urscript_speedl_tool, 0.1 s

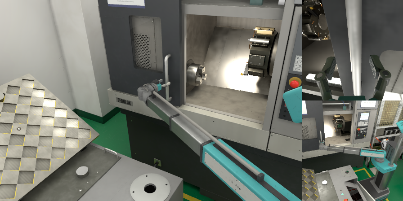R 43 742 1518, 70 -1 71, -71 0 70, 55. Camera 1002, -3 50 87, 100 6 0

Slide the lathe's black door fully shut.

speedl(in_tool([0.001, -0.001, 0.066, 0.00, 0.00, 0.00]), a=5)
rq_move(66)
